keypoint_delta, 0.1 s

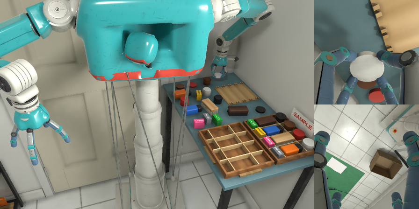R -331 536 528, 0 100 0, 99 0 13, 126, tips 0 -73 123, 72 0 123, 0 72 123, -72 0 123. L 355 796 1328, -1 100 1, 64 1 -77, 44, tips 0 29 122, 28 0 122, 0 -28 123, -29 0 122. Base. Camera 864, 0 61 79, 100 0 0

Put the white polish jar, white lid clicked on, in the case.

R500500500500500500500500500t500500500i500500500r500500500 L459497446498501517503501480t500484494i477500490m500523490r523500490 B500500500
